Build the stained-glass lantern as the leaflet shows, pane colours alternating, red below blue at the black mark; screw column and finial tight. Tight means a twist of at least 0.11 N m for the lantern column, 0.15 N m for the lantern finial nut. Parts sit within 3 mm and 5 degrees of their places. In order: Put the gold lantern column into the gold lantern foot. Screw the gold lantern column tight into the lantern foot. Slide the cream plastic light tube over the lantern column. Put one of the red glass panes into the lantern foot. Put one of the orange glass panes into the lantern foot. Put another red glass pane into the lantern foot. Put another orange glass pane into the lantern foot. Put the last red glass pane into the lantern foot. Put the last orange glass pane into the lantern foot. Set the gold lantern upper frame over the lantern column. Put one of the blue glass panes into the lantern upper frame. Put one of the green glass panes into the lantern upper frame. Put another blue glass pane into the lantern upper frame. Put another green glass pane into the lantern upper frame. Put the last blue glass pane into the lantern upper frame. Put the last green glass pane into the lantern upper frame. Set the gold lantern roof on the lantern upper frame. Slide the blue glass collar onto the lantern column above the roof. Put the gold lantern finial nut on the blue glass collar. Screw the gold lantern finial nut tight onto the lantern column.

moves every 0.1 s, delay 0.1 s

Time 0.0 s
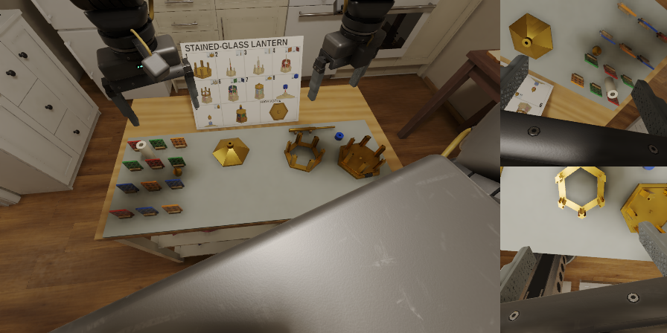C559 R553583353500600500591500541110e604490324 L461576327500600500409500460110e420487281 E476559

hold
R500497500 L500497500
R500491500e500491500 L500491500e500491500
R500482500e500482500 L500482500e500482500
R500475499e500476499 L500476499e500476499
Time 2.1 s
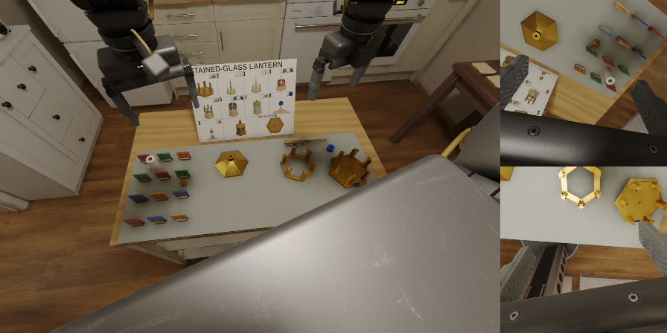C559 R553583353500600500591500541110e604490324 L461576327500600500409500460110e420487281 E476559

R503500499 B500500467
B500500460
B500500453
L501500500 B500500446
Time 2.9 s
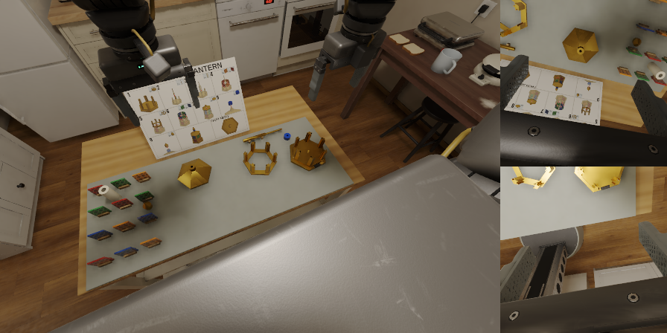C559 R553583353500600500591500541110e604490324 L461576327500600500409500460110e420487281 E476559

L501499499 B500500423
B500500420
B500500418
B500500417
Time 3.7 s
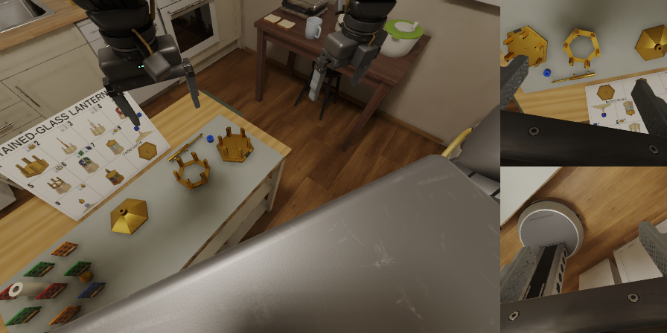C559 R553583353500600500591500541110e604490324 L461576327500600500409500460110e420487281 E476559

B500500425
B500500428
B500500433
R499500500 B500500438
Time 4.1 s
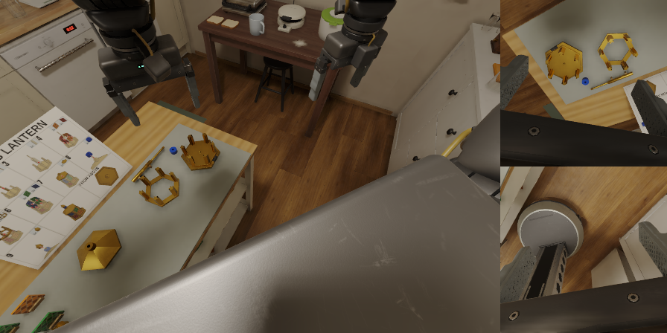C559 R553583353500600500591500541110e604490324 L461576327500600500409500460110e420487281 E476559

B500500443
B500500451
B500500457
B500500465
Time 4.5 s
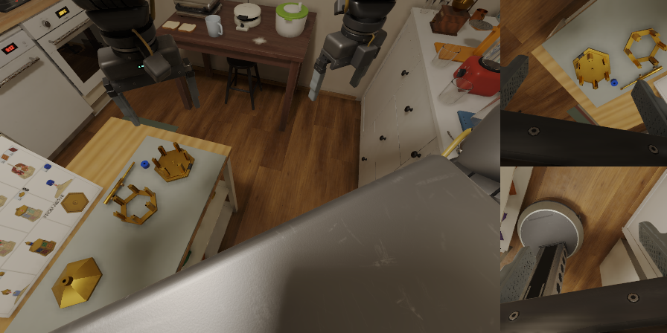C559 R553583353500600500591500541110e604490324 L461576327500600500409500460110e420487281 E476559

R498499500 B500500472
L498500500 B500500480
R498500500 B500500488
L498500499
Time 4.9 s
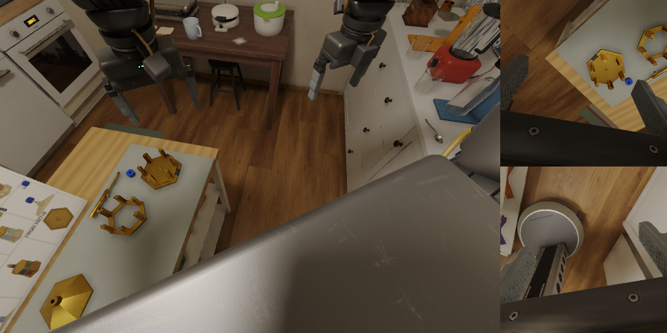C559 R553583353500600500591500541110e604490324 L461576327500600500409500460110e420487281 E476559

hold
B500500499
B500500496
B500500494
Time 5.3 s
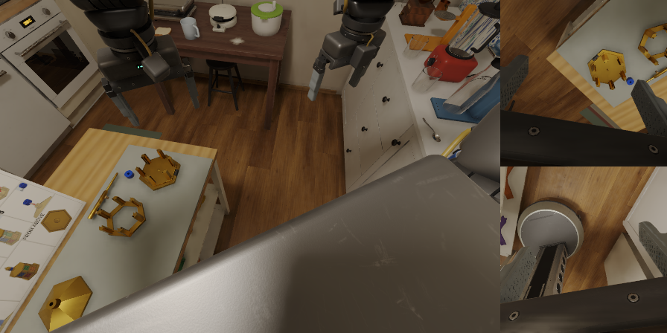C559 R553583353500600500591500541110e604490324 L461576327500600500409500460110e420487281 E476559

B500500493
B500500492
B500500490
B500500489
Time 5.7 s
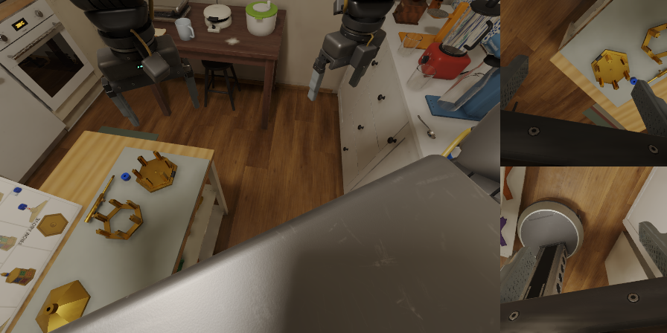C559 R553583353500600500591500541110e604490324 L461576327500600500409500460110e420487281 E476559

B500500488
B500500487
B500500485
B500500485
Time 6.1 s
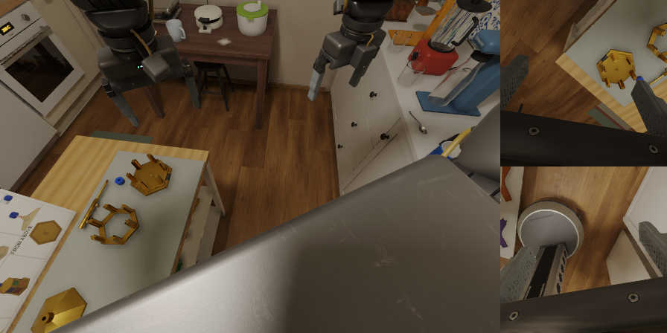C559 R553583353500600500591500541110e604490324 L461576327500600500409500460110e420487281 E476559

B500500484
B500500483
B500500483
B500500483
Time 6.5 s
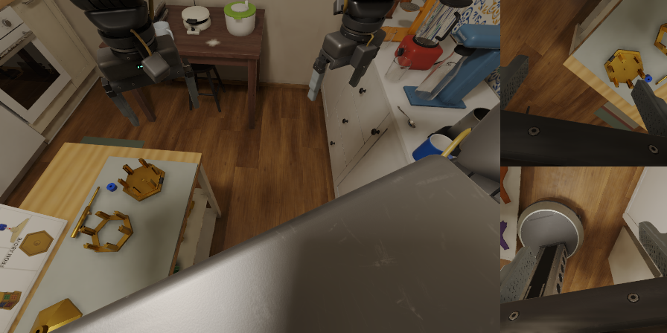C559 R553583353500600500591500541110e604490324 L461576327500600500409500460110e420487281 E476559

B500500483
B500500482
B500500482
B500500482
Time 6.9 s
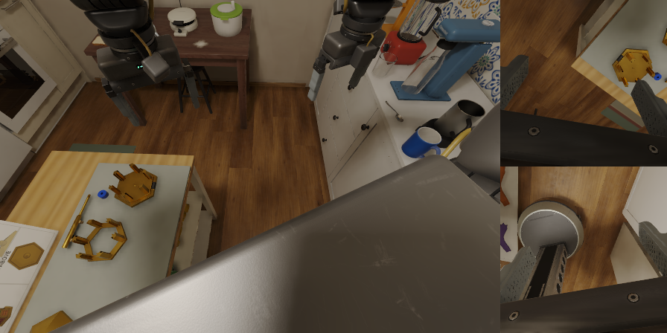C559 R553583353500600500591500541110e604490324 L461576327500600500409500460110e420487281 E476559

B500500483
B500500483
B500500484
B500500485
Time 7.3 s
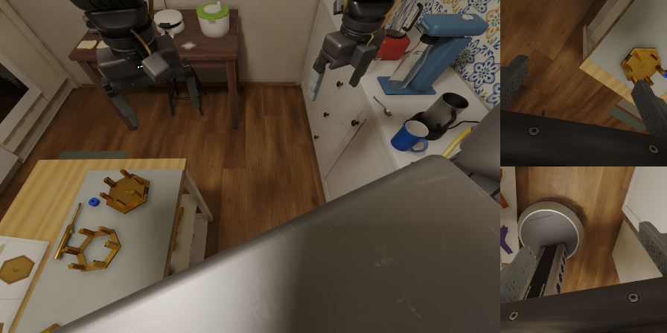C559 R553583353500600500591500541110e604490324 L461576327500600500409500460110e420487281 E476559

B500500486
B500500486
B500500487
B500500489
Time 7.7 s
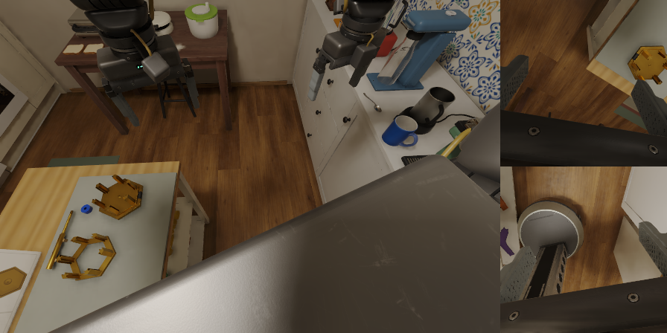C559 R553583353500600500591500541110e604490324 L461576327500600500409500460110e420487281 E476559

B500500490
B500500491
B500500492
B500500494
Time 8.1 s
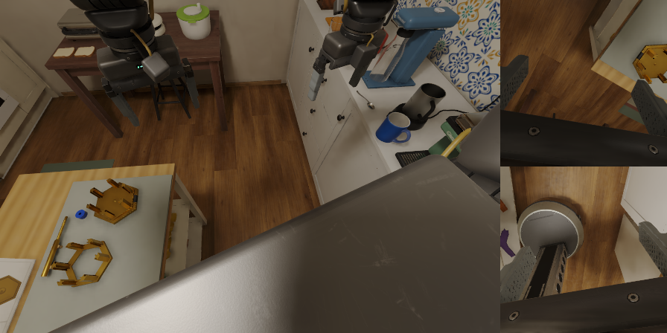C559 R553583353500600500591500541110e604490324 L461576327500600500409500460110e420487281 E476559

B500500495
B500500497
hold
hold
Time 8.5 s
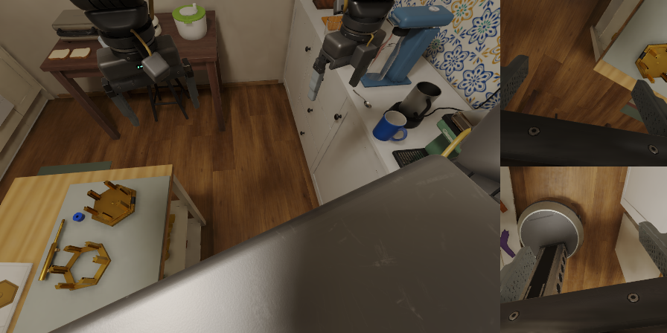C559 R553583353500600500591500541110e604490324 L461576327500600500409500460110e420487281 E476559

hold
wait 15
B500500501
B500500505
B500500510
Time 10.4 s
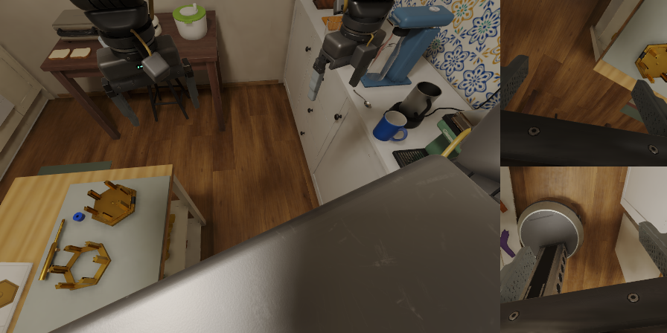C559 R553583353500600500591500541110e604490324 L461576327500600500409500460110e420487281 E476559

B500500516
B500500521
B500500526
B500500531
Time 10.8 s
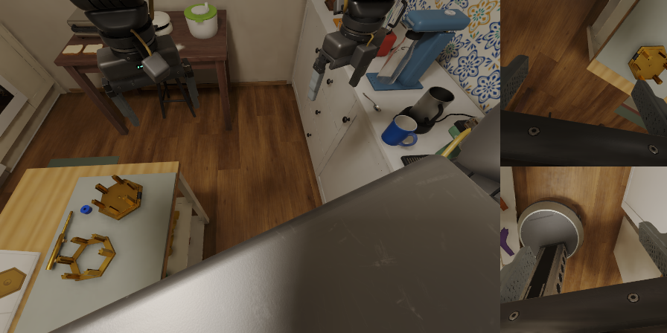C559 R553583353500600500591500541110e604490324 L461576327500600500409500460110e420487281 E476559

R499500500 L499500499 B500500535
B500500540
B500500544
B500500548
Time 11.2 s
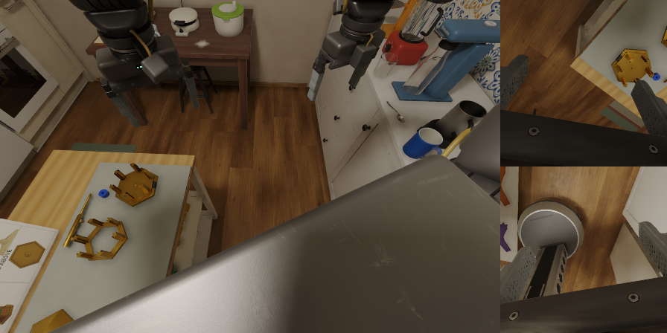C559 R553584353500600500591500541110e604490324 L461576327500600500409500460110e420487281 E476559

R499499500 B500500553
B500500557
B500500561
R499500499 B500500564
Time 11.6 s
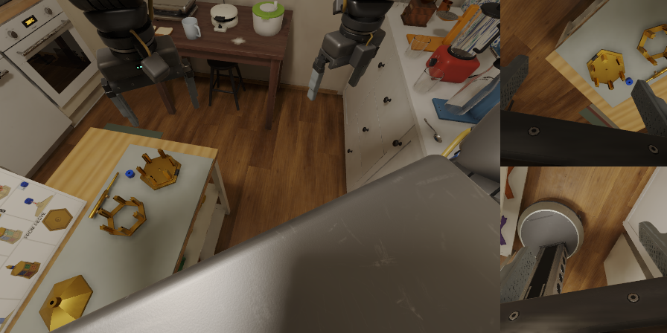C559 R553583354500600500591500541110e604490324 L461576327500600500409500460110e420487281 E476559

B500500567
L499500499 B500500570
B500500573
B500500577
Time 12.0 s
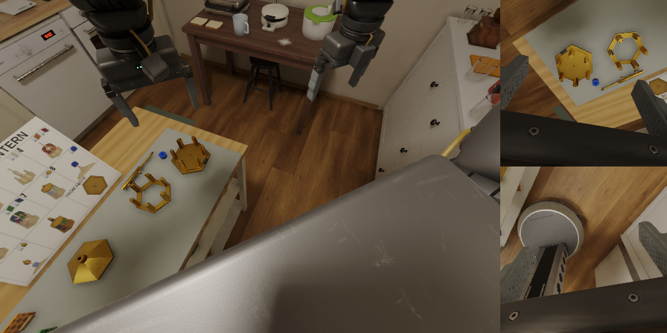C559 R553583353500600500591500541110e603490324 L461576327500600500409500460110e419487281 E476559

B500500579
B500500580
R499499500 B500500583
B500500584
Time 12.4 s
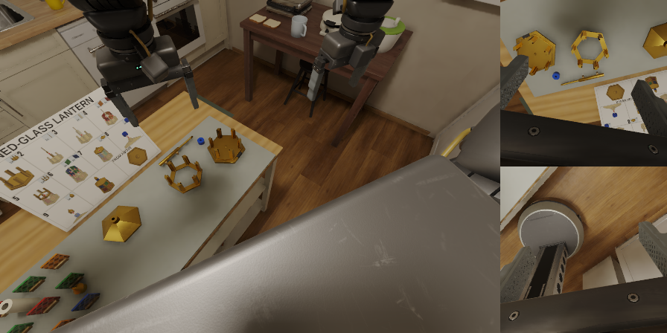C559 R552583354500600500591500541110e606490321 L461576327500600500409500460110e421487283 E476559

B500500584
R500500499 B500500587
B500500588
L499499499 B500500587
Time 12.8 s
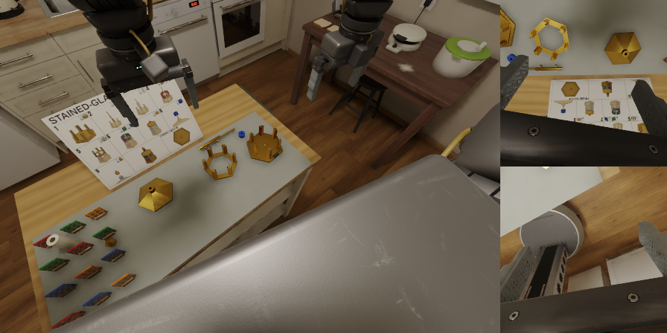C559 R552583354500600500591500541110e603490325 L461576327500600500409500460110e419487281 E476559

B500500586
B500500586
B500500585
B500500584
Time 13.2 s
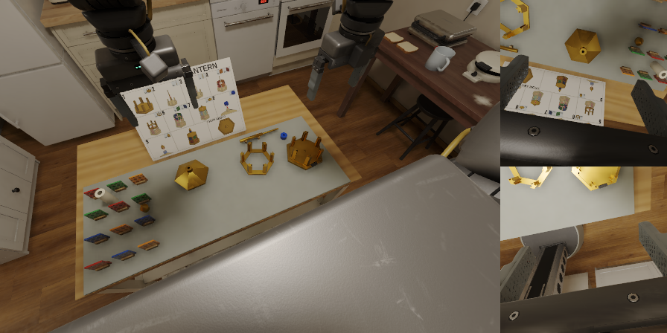C559 R552583354500600500591500541110e606490322 L461576327500600500409500460110e421487283 E476559

B500500584
L500500500 B500500583
B500500581
B500500579
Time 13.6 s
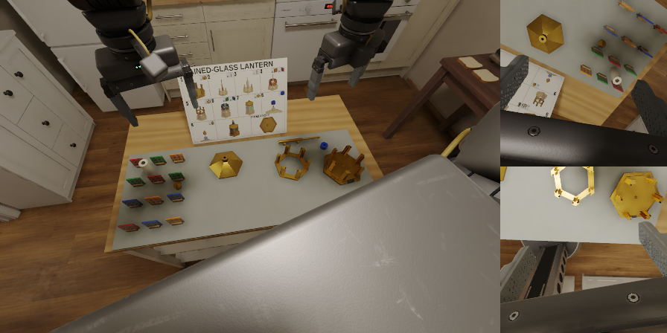C559 R552583354500600500591500541110e603490325 L461576327500600500409500460110e420487281 E476559

B500500576
B500500573
B500500570
B500500567
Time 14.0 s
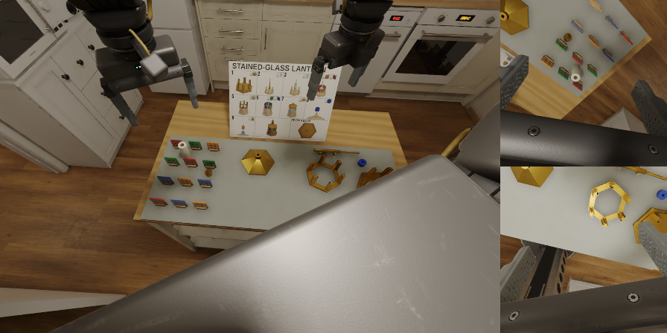C559 R552583354500600500591500541110e603490325 L461576327500600500409500460110e420487281 E476559

B500500564
B500500559
R501500499 B500500556
B500500552
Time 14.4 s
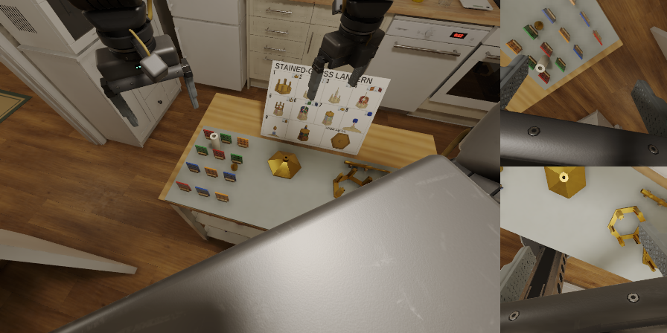C559 R553583354500600500591500541110e604490325 L461576327500600500409500460110e420487281 E476559

B500500547
L501500500 B500500544
L501500500 B500500539
B500500535
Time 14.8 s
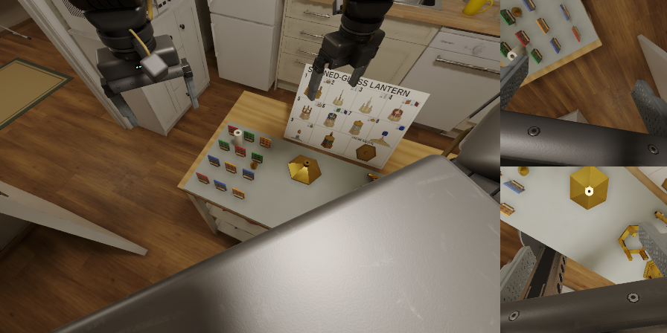C559 R553583354500600500591500541110e604490325 L461576327500600500409500460110e420487281 E476559

B500500529
R501500499 B500500525
B500500520
B500500514
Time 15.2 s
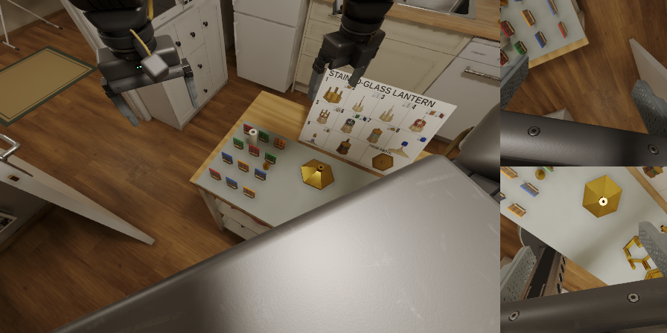C559 R553583353500600500591500541110e604490324 L461576327500600500409500460110e420487281 E476559

R501499500 L502500500 B500500509
hold
R501500500 B500500502
L500499500 B500500502
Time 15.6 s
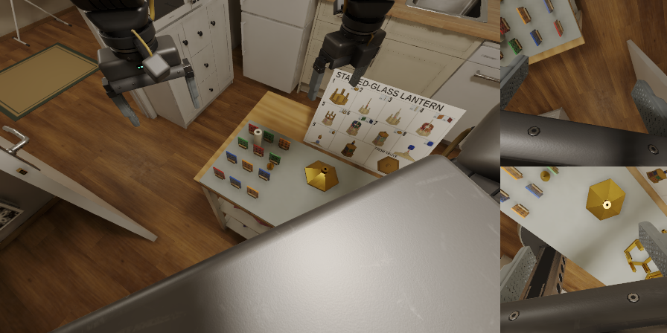C559 R553583353500600500591500541110e604490324 L461576327500600500409500460110e420487281 E476559

B500500503
B500500504
B500500506
B500500508
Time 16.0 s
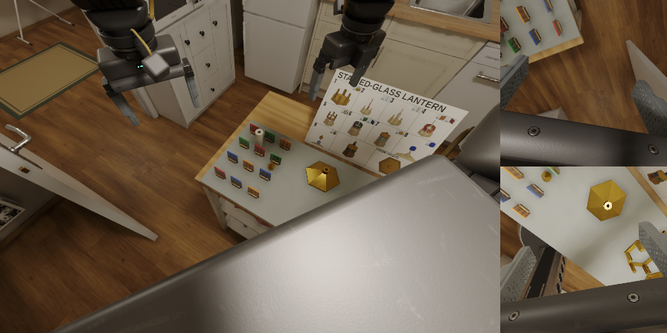C559 R553583353500600500591500541110e604490324 L461576327500600500409500460110e420487281 E476559

B500500510
B500500511
B500500512
B500500513
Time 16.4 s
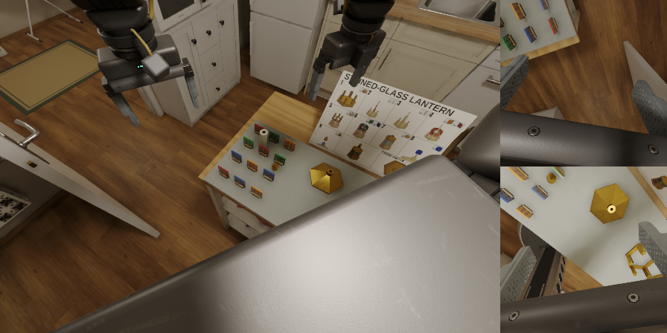C559 R553583353500600500591500541110e604490324 L461576327500600500409500460110e420487281 E476559

B500500514
B500500514
B500500515
B500500516
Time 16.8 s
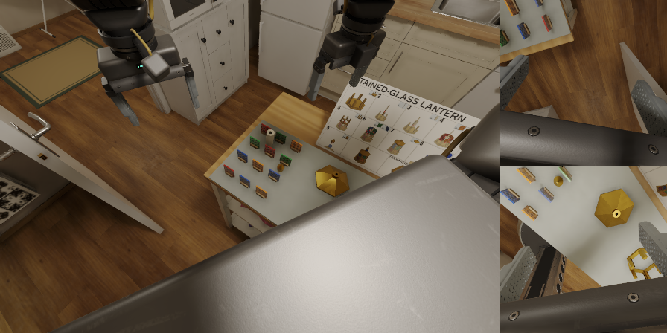C559 R553583353500600500591500541110e604490324 L461576327500600500409500460110e420487281 E476559

B500500517
B500500517
B500500518
B500500518
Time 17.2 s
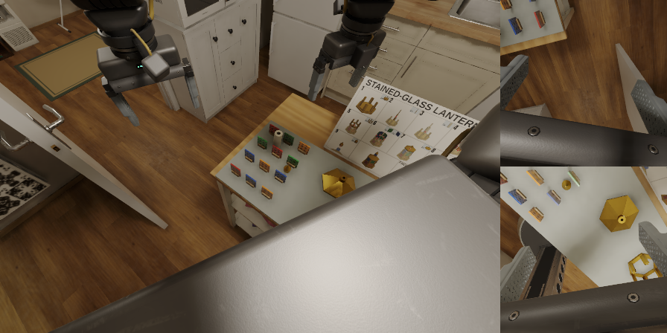C559 R553583353500600500591500541110e605490324 L461576327500600500409500460110e420487282 E476559

B500500518
B500500518
B500500517
B500500517
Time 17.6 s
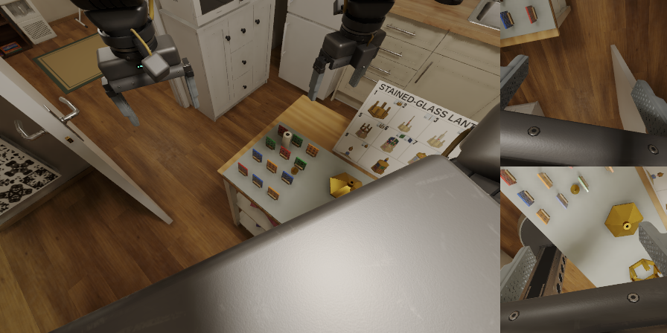C559 R553583353500600500591500541110e604490324 L461576327500600500409500460110e420487281 E476559

B500500516
B500500516
B500500515
B500500514
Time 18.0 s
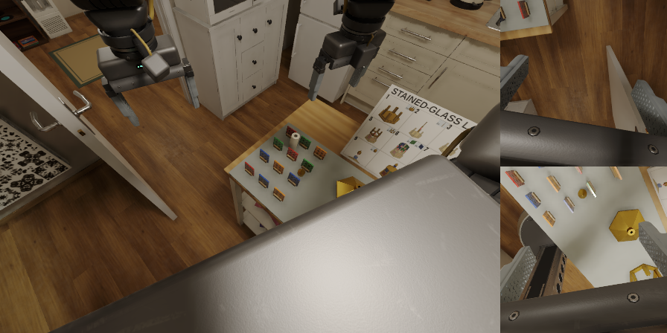C559 R553583353500600500591500541110e604490324 L461576327500600500409500460110e420487281 E476559

B500500513
B500500512
B500500511
B500500509
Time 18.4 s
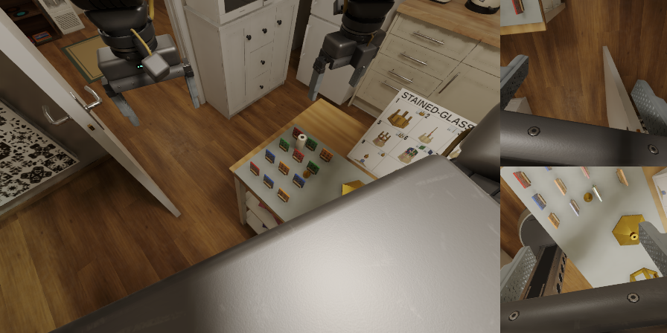C559 R553583353500600500591500541110e604490324 L461576327500600500409500460110e420487281 E476559

B500500508
B500500507
B500500506
B500500503
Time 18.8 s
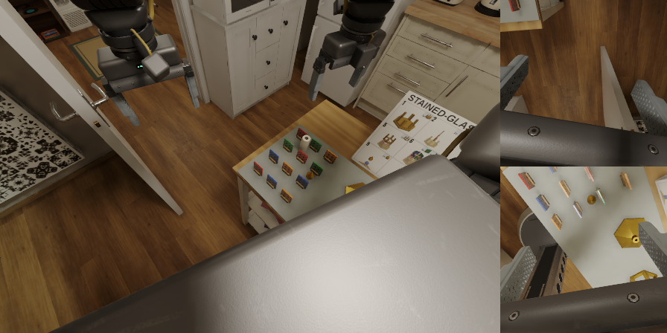C559 R553583353500600500591500541110e604490324 L461576327500600500409500460110e420487281 E476559

B500500502
hold
hold
hold
hold
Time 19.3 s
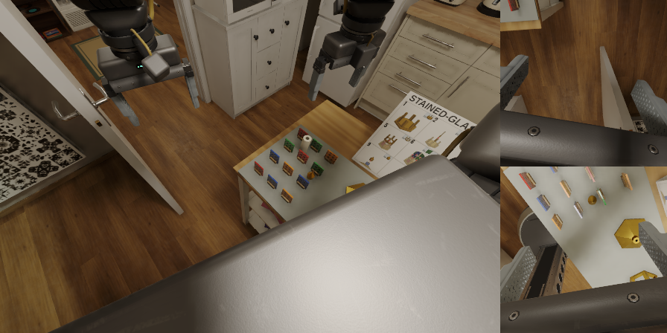C559 R553583353500600500591500541110e604490324 L461576327500600500409500460110e420487281 E476559

hold
hold
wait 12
B497500500
B489500500
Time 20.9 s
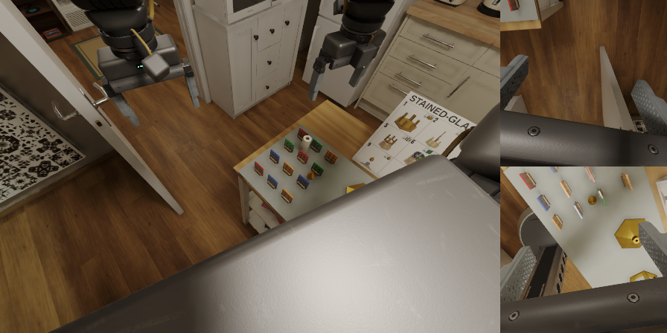C559 R553583353500600500591500541110e604490324 L461576327500600500409500460110e420487280 E476559

B477500499
B467500498
B458500499
B450500499
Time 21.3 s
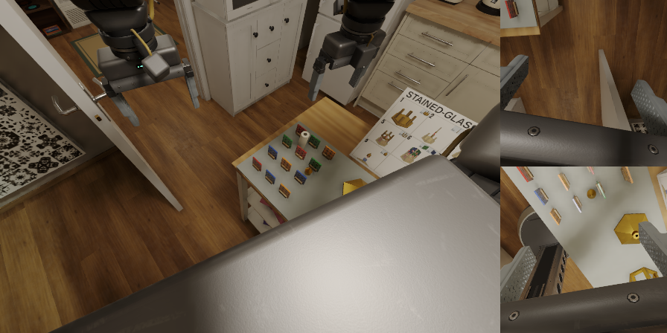C559 R553584353500600500591500541110e605490321 L461576327500600499409500460110e422487277 E476559

B444500500
B439500500
B434500500
B433500500
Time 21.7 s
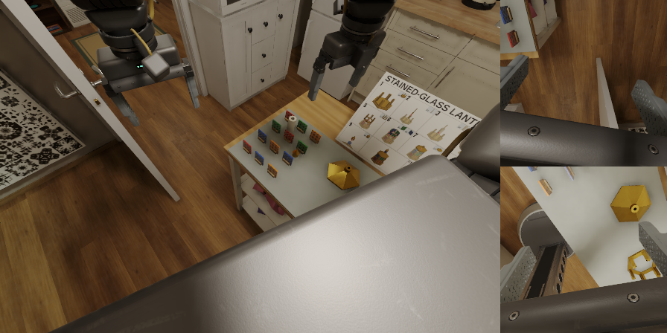C559 R553584353500600500591500541110e606490321 L461576327500600500409500460110e422487277 E476559

B432500501
B433500501
B437500501
B441500500
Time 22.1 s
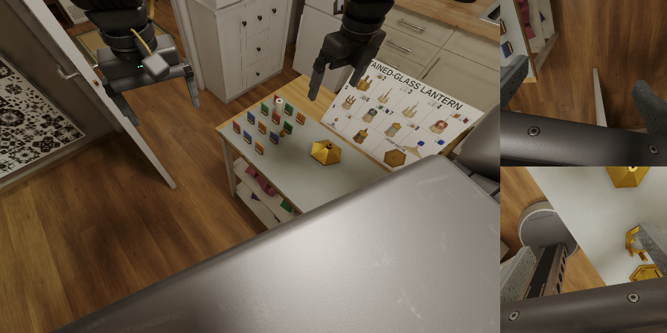C559 R553583354500600500591500541110e605490322 L461575327500600500409500460110e421487279 E476559

B447500500
B455500500
B463500501
B472500500
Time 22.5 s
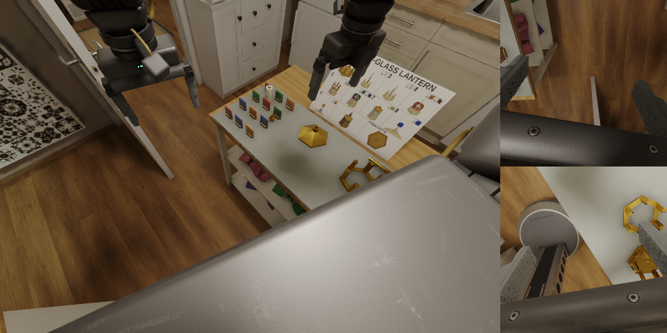C559 R553583354500600500591500541110e604490324 L461575327500600500409500460110e420487280 E476559

B483500500
hold
B499500497
B502500490
